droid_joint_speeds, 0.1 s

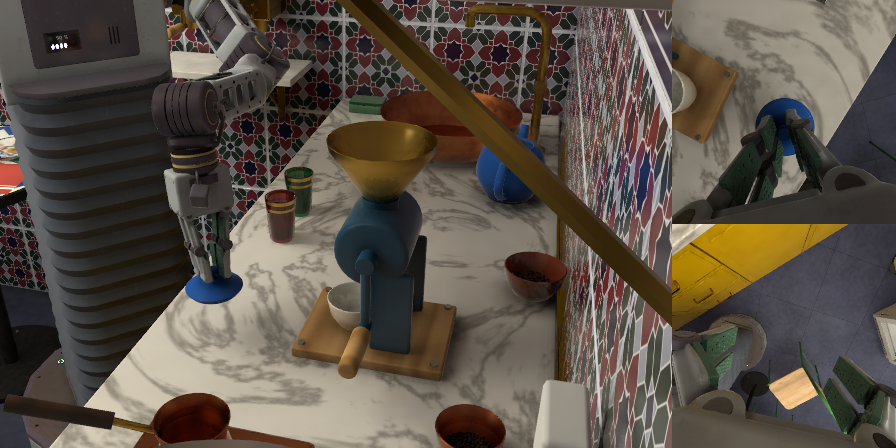R joints -18 113 26 117 -68 85 -145, 464 -373 284, 0 0 -100, 0 -100 0, 112. L joints 68 3 -55 55 45 -93 40, 738 8 115, 18 0 -98, 0 -100 0, 16. Torso joints 431. Camera 1626 -281 669, -77 43 -47, 49 87 -1

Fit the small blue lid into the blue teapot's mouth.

[0.00, 0.00, 0.00, 0.00, 0.00, 0.00, 0.00, 0.00, 0.00, 0.02, 0.01, 0.03, 0.00, -0.01, 0.00, 1.00, 0.000]
